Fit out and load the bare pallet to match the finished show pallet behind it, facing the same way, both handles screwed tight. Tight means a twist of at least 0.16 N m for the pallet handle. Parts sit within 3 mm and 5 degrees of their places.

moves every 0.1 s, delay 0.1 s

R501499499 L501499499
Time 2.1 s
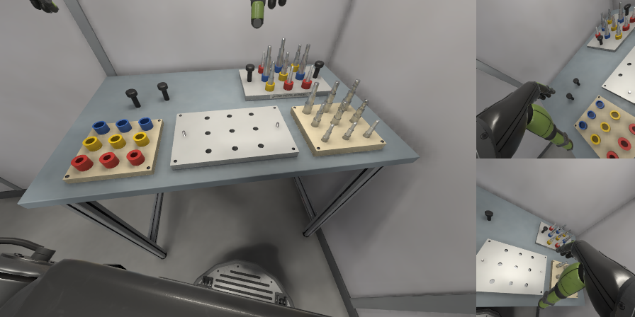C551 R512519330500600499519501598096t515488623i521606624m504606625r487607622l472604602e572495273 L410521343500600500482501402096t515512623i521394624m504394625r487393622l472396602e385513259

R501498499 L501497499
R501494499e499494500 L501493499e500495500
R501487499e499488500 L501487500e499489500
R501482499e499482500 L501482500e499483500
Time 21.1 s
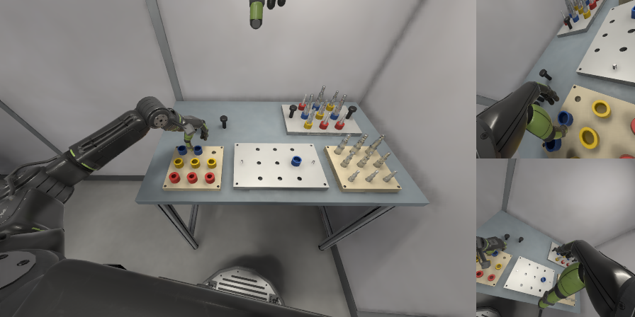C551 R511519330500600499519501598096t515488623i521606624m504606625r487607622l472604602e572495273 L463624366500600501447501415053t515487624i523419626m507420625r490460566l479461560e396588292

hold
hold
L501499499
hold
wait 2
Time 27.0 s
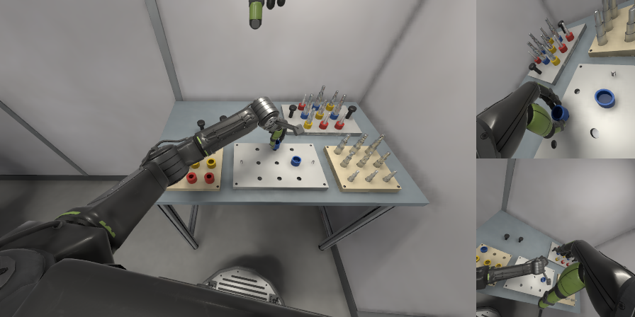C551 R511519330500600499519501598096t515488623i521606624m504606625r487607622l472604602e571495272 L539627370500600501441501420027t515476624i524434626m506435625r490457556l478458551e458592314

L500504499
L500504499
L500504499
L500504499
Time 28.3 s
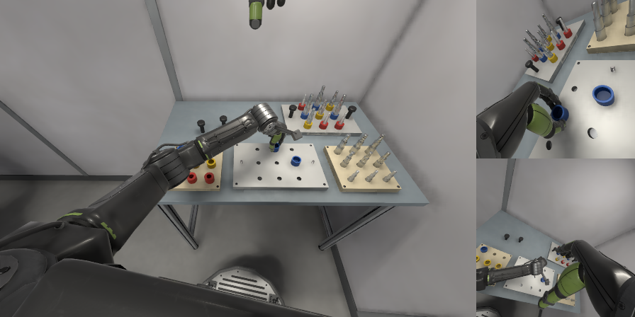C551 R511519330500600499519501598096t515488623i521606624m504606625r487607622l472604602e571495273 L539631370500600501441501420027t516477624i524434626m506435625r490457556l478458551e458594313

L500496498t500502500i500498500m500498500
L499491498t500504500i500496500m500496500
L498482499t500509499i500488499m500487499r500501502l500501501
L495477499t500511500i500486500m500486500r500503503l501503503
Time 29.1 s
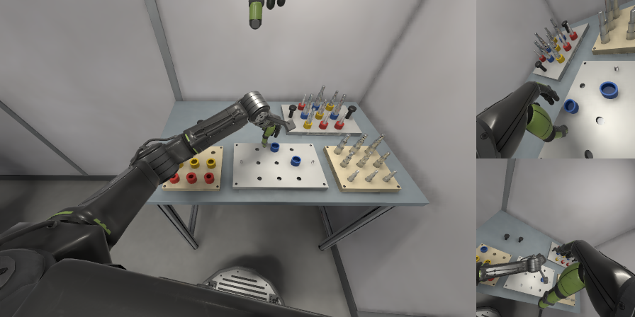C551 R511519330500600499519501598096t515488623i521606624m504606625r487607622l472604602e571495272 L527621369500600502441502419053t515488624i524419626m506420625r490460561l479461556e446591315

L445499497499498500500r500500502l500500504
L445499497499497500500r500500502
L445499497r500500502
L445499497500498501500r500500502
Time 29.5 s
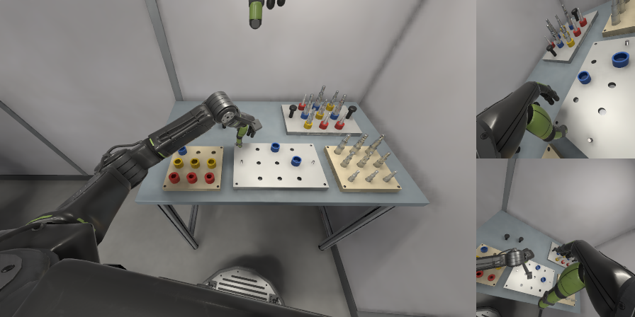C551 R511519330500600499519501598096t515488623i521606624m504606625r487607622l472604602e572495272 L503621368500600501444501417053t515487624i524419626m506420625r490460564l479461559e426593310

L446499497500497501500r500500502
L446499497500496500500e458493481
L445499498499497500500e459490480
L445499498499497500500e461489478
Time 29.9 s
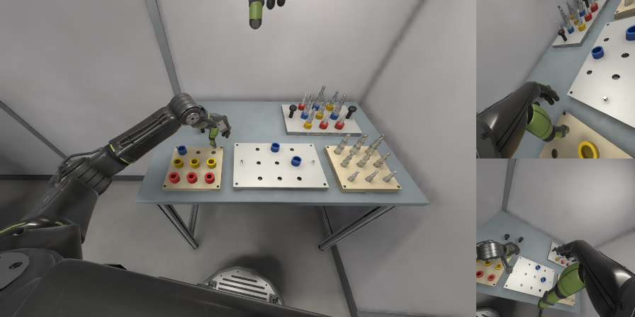C551 R511519330500600499519501598096t515488623i521606624m504606625r487607622l472604602e572495273 L476621368500600501448501414053t515487624i524419626m506420625r490460566l479461560e407591301

L446499497
L447498497500498500500
L450501497
L456504498500499501500
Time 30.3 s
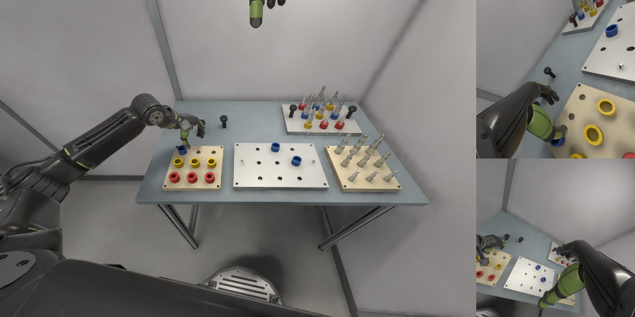C551 R511519330500600499519501598096t515488623i521606624m504606625r487607622l472604602e572495273 L456621367501600501450501413053t515487624i524419626m506420625r490460566l479461560e393585290

L469508498
L483511499
L493509499
hold
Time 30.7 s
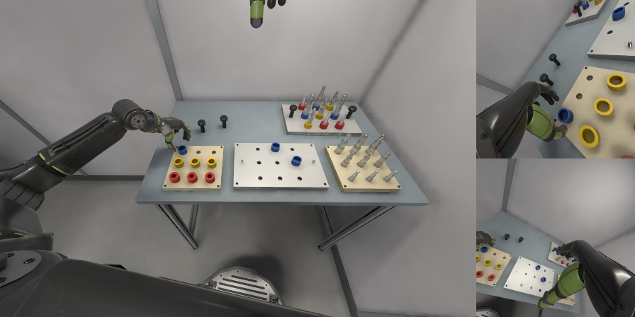C551 R511519330500600499519501598096t515488623i521606624m504606625r487607622l472604602e572495273 L447625367500600501451501413053t515487624i524419626m506420625r490460566l479461560e388583286

L501500499
hold
hold
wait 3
L502498498
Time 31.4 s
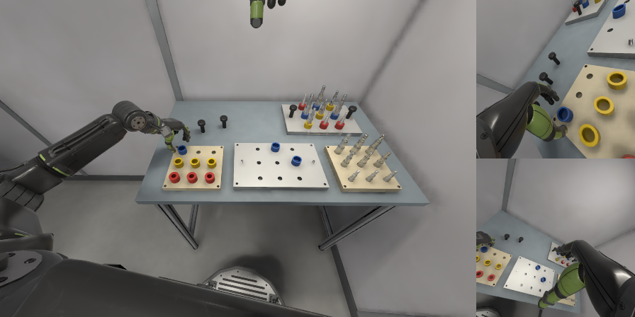C551 R511519330500600499519501598096t515488623i521606624m504606625r487607622l472604602e572495273 L447626367500600501451501413053t515487624i524419626m506420625r490460566l479461560e388584286

hold
hold
hold
L501504499t500495500i500505500m500505500
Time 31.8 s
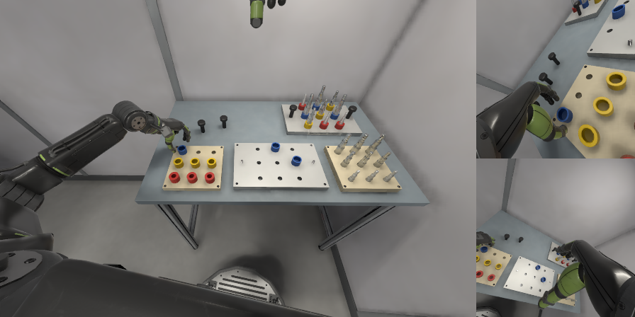C551 R511519330500600499519501598096t515488623i521606624m504606625r487607622l472604602e572495273 L447626367500600501451501413053t515487624i524419626m506420625r490460566l479461560e388584286

L501509499
L501511499t500495500i500505500m500505500
L501509499t500496500i500506500m500505500
L501506498t500496500i500506500m500505500
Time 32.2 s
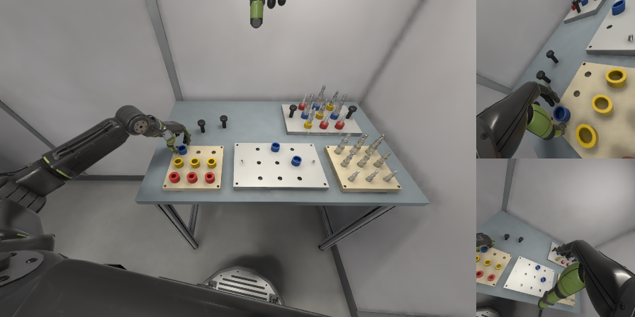C551 R511519330500600499519501598096t515488623i521606624m504606625r487607622l472604602e572495273 L447630367500600501451501413042t515482624i524425626m506426625r490460566l479461560e389585285

L501502498t500496500i500506500m500505500
L500500499t500496500i500506500m500505500
Lt500496500i500506500m500505500
Lt500496500i500506500m500505500
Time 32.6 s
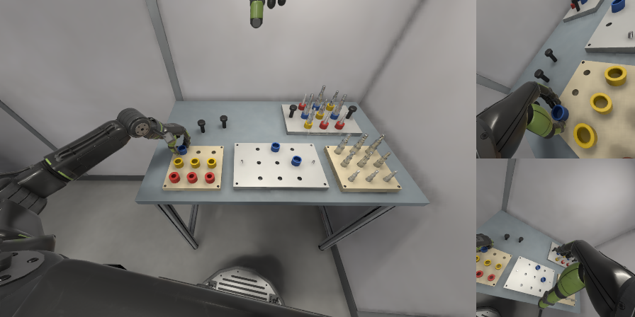C551 R511519330500600499519501598096t515488623i521606624m504606625r487607622l472604602e572495273 L447631367500600501451501413031t515478625i524432626m506432625r490460566l479461560e389585285

Lt500500499i500501500m500505500
Lm500505500
L501498499t501493499i499505499m500501499
L501495499t501486498i499508498m500503498r500500497l500500498
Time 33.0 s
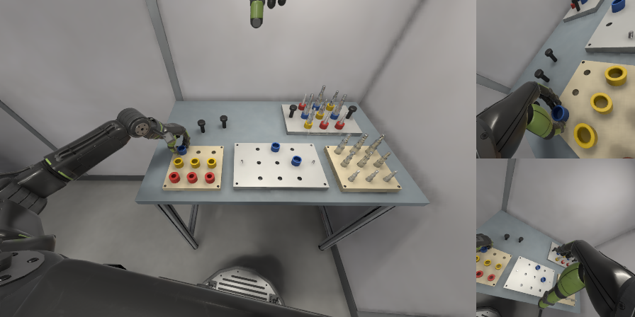C551 R511519330500600499519501598096t515488623i521606624m504606625r487607622l472604602e572495273 L447631367500600501451501413029t515479624i524434626m506435626r490460566l479461560e389585285

L501490498l501500497
L502480498t501488498r500500497
L505473498r500500497l501499497
L514473497m500504499r500500497
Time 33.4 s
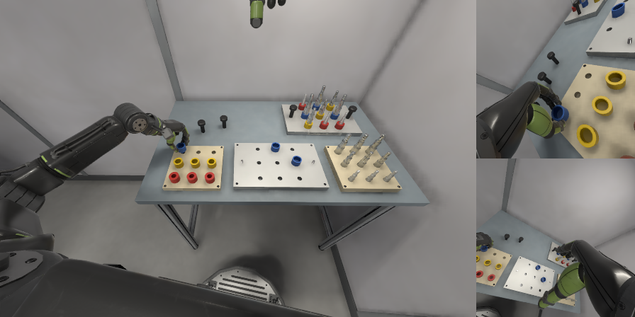C551 R511519330500600499519501598096t515488623i521606624m504606625r487607622l472604602e572495273 L448624366500600501451501413027t515477624i524434626m506435625r490460562l479461556e389583286

L526478495500501500500t501488498l500500498
L539487492500502500500i498508498m500505498r500500497l500500498
L549494490500502500500l500500498
L554498488500502500500t502487497r500499497l500499498
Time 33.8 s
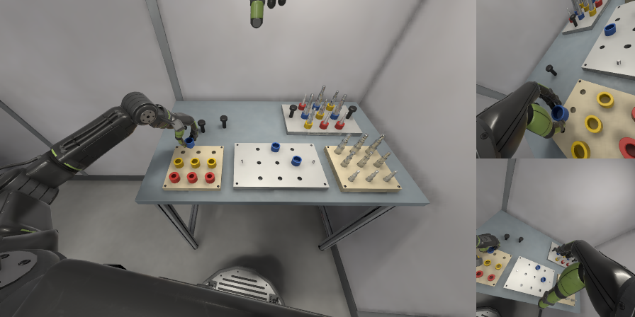C551 R511519330500600499519501598096t515488623i521606624m504606625r487607622l472604602e572495273 L463618364500600501449501414027t515477625i524434626m506435625r490460559l479460554e395586293

L555499488500503500500l500499498
L554499489500503500500t502486497
L554498489500503500500t501486497r499499499e534508521
L554499488500503500500i499509498l500499499
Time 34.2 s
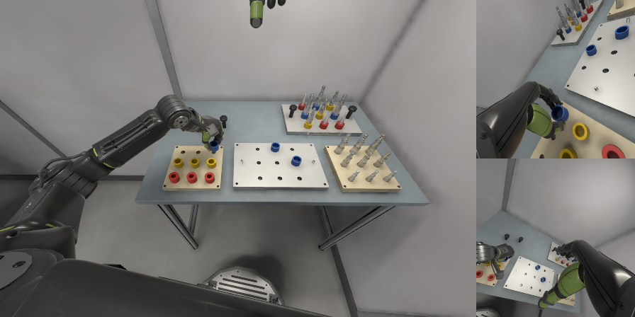C551 R511519330500600499519501598096t515488623i521606624m504606625r487607622l472604602e572495273 L489619359500600501445500417027t515477624i524434626m506435625r490459557l478459552e409592302

L554499488500503500500r499499499
L554500488500503500500r500498499
L553500489t501485496i499509497
L549504490501502500500m500505498
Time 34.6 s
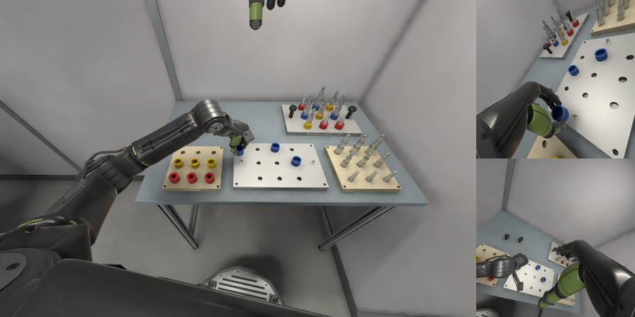C551 R511519330500600499519501598096t515488623i521606624m504606625r487607622l472604602e572495273 L512619354500600501442500418027t515477624i524434626m506435625r490457556l478458551e427595309

L541510491
L526513494
L513514496
L505510497500501499500
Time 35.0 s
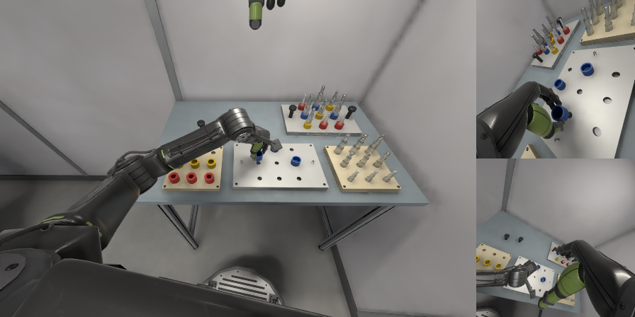C551 R511519330500600499519501598096t515488623i521606624m504606625r487607622l472604602e571495273 L522625352499600501441500419027t514476624i525434626m507435625r490457556l478458551e437598310

hold
hold
L500499500
hold
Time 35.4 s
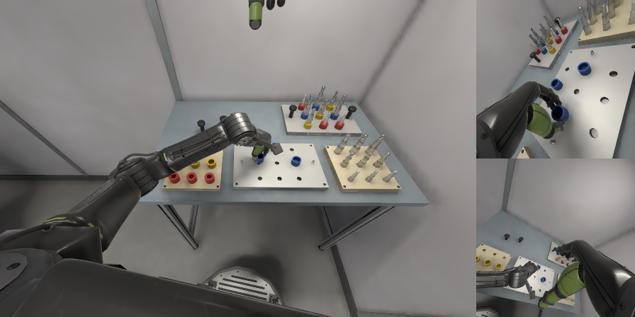C551 R511519330500600499519501598096t515488623i521606624m504606625r487607622l472604602e572495273 L522626352500600501441501420027t514476624i525434626m507435625r490457556l478458551e437599309

L500499499t503485497m499506498
hold
hold
L499499499
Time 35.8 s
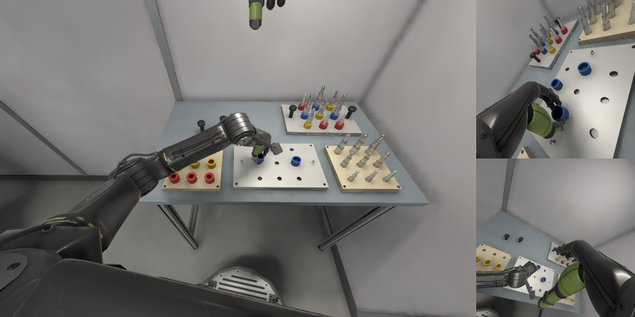C551 R511519330500600499519501598096t515488623i521606624m504606625r487607622l472604602e572495273 L522626352500600501441501420027t515477624i525434626m506435625r490457556l478458551e437599309

hold
hold
L500499499
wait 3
L500501500
L500503500
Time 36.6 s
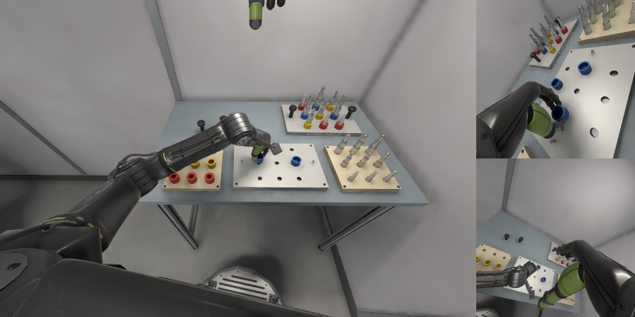C551 R511519330500600499519501598096t515488623i521606624m504606625r487607622l472604602e572495273 L522626352500600501441501420027t515477624i525434626m506435625r490457556l478458551e437599309

L500504499
L501503499
L501504499t501485496m500505498
L500505499
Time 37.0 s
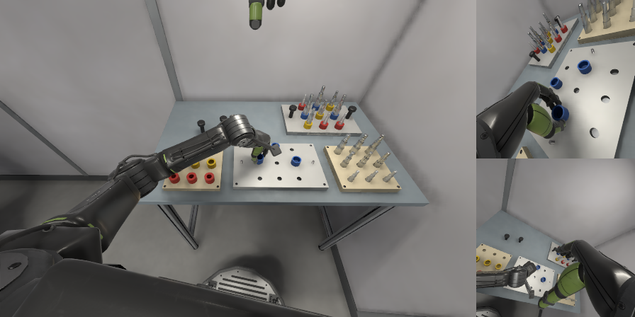C551 R511519330500600499519501598096t515488623i521606624m504606625r487607622l472604602e572495273 L522628353500600501441501420027t516477624i525434626m506435625r490457556l478458551e437600309

L500504499
L500504499
L500504499
L500503499
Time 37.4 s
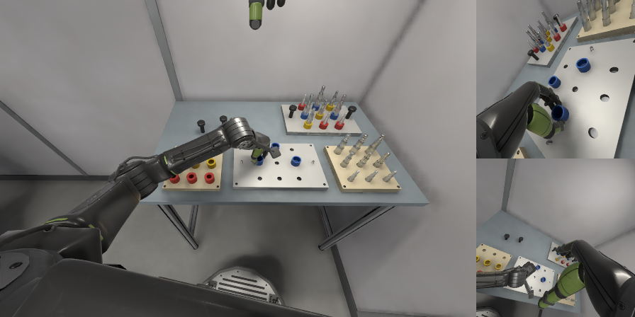C551 R511519330500600499519501598096t515488623i521606624m504606625r487607622l472604602e572495273 L522631352500600501441501420027t515476624i525434626m506435625r490457556l478458551e437601308

hold
hold
L500499499t500492499i499505499m500503499
L500498499t500501500i500501500m500501500
L500495499t500502500i500498500m500498500
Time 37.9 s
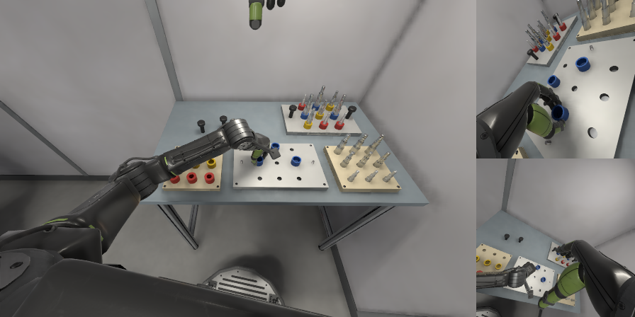C551 R511519330500600499519501598096t515488623i521606624m504606625r487607622l472604602e571495273 L522631353500600501441501420028t515477624i525434626m506435625r490457556l478458551e437601308

L500491499t500504500i500496500m500496500
L499483499500499500500t500509500i500487500m500487500r500501502l500501501e499491506
L495477498t500511500i499486499m500486500r500503503l500500503
L484480497t500506500i499490499m500490500r500501505l500501503
